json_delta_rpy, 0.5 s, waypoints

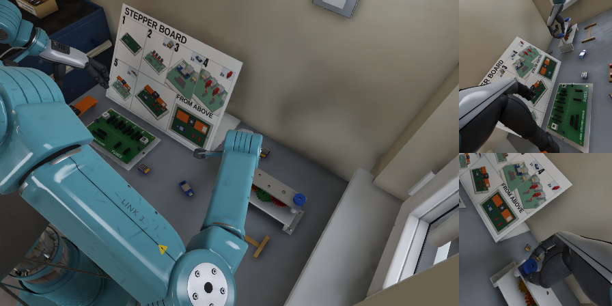R 334 -466 115, 0 0 -100, 100 4 0, 9, tips 7 31 124, 22 65 125, 7 44 70. L 367 -15 180, 0 0 -100, -59 80 0, 96, tips 15 12 123, 21 -106 124, 4 -106 125. Base. Camera -119 -539 786, 57 12 -81, 31 -95 7

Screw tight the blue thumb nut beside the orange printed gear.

{"right": {"position": {"x": -0.6, "y": 0.6, "z": 0.4}, "rotation": {"roll": 0.1, "pitch": 0.0, "yaw": -0.1}, "grip": 0.17, "thumb": {"thumb_x": 11.1, "thumb_y": -6.7, "thumb_z": -0.2}, "index": {"index_x": -7.7, "index_y": 4.7, "index_z": -0.3}, "middle": {"middle_x": 0.0, "middle_y": 0.0, "middle_z": -0.8}}, "left": {"position": {"x": -0.3, "y": 0.1, "z": 0.1}}}
